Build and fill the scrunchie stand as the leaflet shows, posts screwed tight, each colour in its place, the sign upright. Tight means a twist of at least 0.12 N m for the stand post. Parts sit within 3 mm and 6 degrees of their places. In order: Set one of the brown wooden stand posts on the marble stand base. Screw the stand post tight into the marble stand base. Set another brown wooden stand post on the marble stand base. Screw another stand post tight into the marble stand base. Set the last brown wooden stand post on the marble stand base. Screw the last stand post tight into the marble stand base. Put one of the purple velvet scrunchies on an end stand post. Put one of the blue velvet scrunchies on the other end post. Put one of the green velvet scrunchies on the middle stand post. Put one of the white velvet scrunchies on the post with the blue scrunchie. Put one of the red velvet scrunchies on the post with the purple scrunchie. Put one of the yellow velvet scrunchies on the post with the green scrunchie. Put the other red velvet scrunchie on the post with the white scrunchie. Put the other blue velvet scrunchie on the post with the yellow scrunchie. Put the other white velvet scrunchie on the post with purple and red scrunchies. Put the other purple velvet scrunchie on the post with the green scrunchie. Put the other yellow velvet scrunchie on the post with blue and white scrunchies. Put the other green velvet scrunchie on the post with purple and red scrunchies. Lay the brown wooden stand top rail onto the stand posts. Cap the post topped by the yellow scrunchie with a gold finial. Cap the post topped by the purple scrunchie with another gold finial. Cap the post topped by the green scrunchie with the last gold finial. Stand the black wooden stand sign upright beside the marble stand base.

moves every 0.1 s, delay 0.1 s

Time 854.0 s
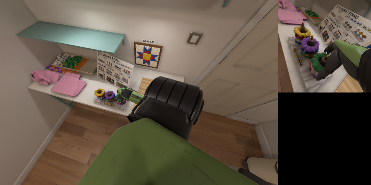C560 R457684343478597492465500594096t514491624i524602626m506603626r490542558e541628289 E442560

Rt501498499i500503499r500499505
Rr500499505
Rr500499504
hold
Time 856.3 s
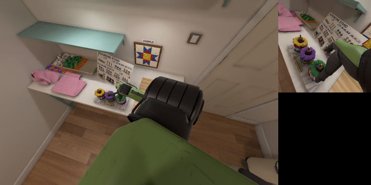C560 R457665343477597494473500596096t515488623i524605624m506606626r490541566e544626293 E442560

R500498500
hold
hold
hold
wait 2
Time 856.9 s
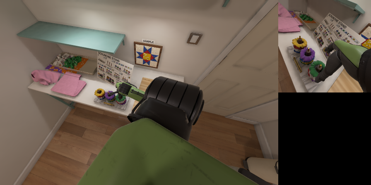C560 R457664343477597494473500596096t515488623i524605624m506606626r490541566e544626294 E442560

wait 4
B500500507
B500500521
R499500499 B500500538
B500500552
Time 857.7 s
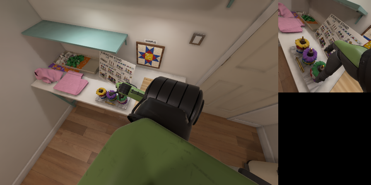C560 R457664343477597494473500596096t515488623i524605624m506606626r490541566e543627293 E442560

R498500500 B500500563
R498500500 B500500569
B500500572
B500500571
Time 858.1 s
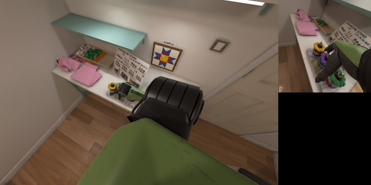C560 R457664343477597494473500596096t515488623i524605624m506606626r490541566e543627293 E442560

B500500565
B500500555
B500500543
R501500500 B500500528
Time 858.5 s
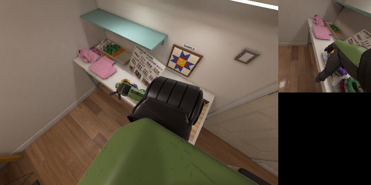C560 R457664343477597494473500596096t515488623i524605624m506606626r490541566e543627293 E442560

B500500512
R502500500
hold
hold
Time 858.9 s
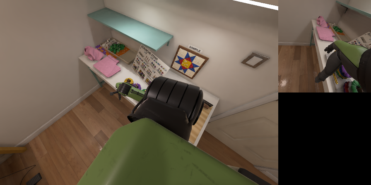C560 R457664343477597494473500596096t515488623i524605624m506606626r490541566e544626293 E442560

hold
hold
hold
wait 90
R504500499500500499500t500513502i500493501m500494500
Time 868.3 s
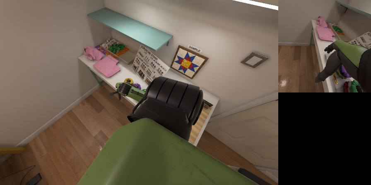C560 R457664343477597494473500596096t515488623i524605624m506606626r490541566e544626293 E442560

R510501498500500498500t500518502i500488501m500489500
R516501496500501497500i500488500m500489499
R521501494500501496500t500512500i500494499m500489500
R528503492500501494500t500511500i500493499m500488500
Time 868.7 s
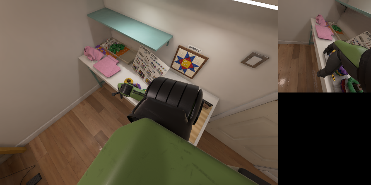C560 R464665342481598494474501597072t515506625i524592625m506594625r490541566e549624294 E442560

R534504490499501493500t500507500i500488500m500488500
R540504490499501491500t500506500m500488500
R544505490499501490500i500490500m500495500
R545505490499501489500i500495500m500495500
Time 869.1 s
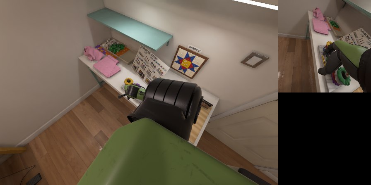C560 R480667338493600493476505597051t515514625i524580625m506580625r490541566e562617296 E442560

R545504489499502488500t500503500m500497500
R545504490499502488500t500502500
R545505491499502488500t500507499i500496499m500496499r500500498
R546507493499503488500t500501500i500498500m500499500r500499500
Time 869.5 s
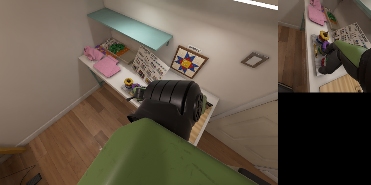C560 R501669334510599492480510597044t515517624i524577625m506577625r490541565e574606299 E442560

R546507495499503487500i500500501r500500501
R545508497499503487500i500502500
R545508498500504488500i500501500
R546508500500505488500
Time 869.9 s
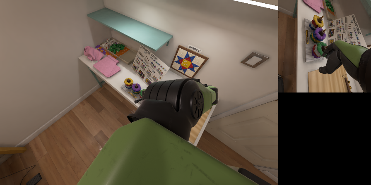C560 R521672332527596490487514598044t515518625i524576625m506576625r490541566e581596302 E442560

R546509503501506488500
R546510504501507489500
R546511504501507489500
R546510505502507490500
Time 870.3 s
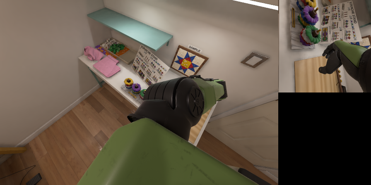C560 R541676334541590487499514599044t515517625i524577625m506576625r490541566e585589304 E442560

R546510506502508490500
R546509507503508491500
R546509507503508492500
R547509507504508493500
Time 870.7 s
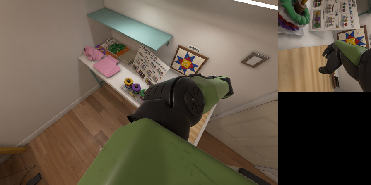C560 R561680336551585485512510599044t515517625i524577625m506576625r490541566e587585304 E442560

R547509506504508494500
R547508507504508495500
R546508507505508495500
R546507506505508496500
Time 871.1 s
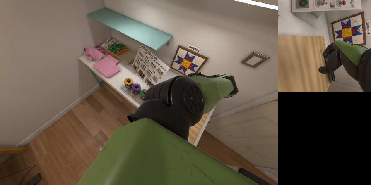C560 R582684339556582484525502597044t515517625i524577625m506576625r490541566e588583304 E442560

R547506505505508498500
R548505504505508499500
R548505503505508500500
R547504502506508501500
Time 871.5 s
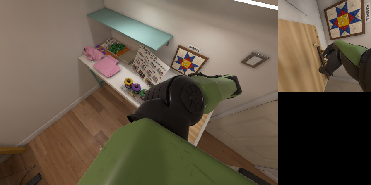C560 R602687341555582483536495593044t515517625i524577625m506576625r490541566e590582302 E442560

R547504502506508503500
R547504502506508505500
R548504502506508507500
R546503502507508509500
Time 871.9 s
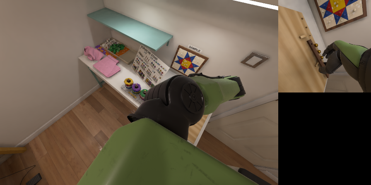C560 R622690342547587484548490587044t515517625i524577625m506576625r490541566e591581300 E442560

R542502502507508512500
R534502502507508513500
R526502502506507514500
R517502501505506514500
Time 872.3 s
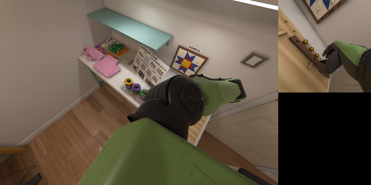C560 R637691342528595488559493580044t515517625i524577626m506576625r490541566e591583297 E442560

R512502501504505512500
R507502502503504510500
R504501502503503509500
R501501501502502506500
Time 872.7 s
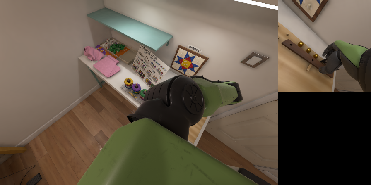C560 R640692343511599492565499576044t515517625i524577625m506576625r490541566e590586297 E442560

R500500500501501504500
hold
R500500500
hold
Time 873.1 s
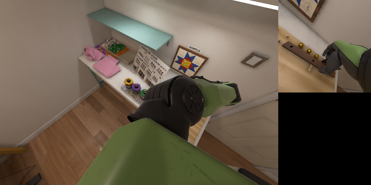C560 R640692343508599492566501576044t515517625i524577625m506576625r490541566e590586296 E442560

hold
R502500499
R505499497
R506499496
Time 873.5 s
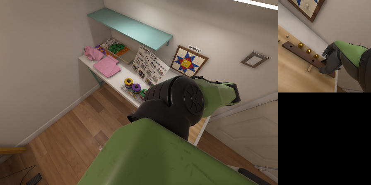C560 R641692343508599492566501576044t515517625i524577625m506576625r490541566e589587296 E442560

R506499497
R503500498
R502500499500500500500
hold
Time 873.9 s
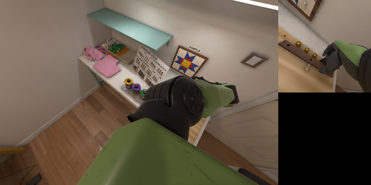C560 R643692342508599492566501575044t515517625i524577625m506576625r490541566e589588296 E442560

hold
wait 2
R499499500
hold
hold
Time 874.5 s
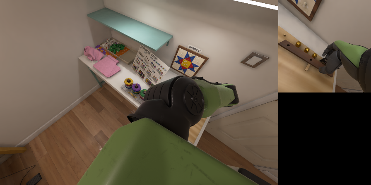C560 R642692342507599492566501575044t515517625i524577625m506576625r490541566e589588296 E442560

hold
Rt500498500i497496500m498510501
Rm498512502
Rm498512501
Rm499512501
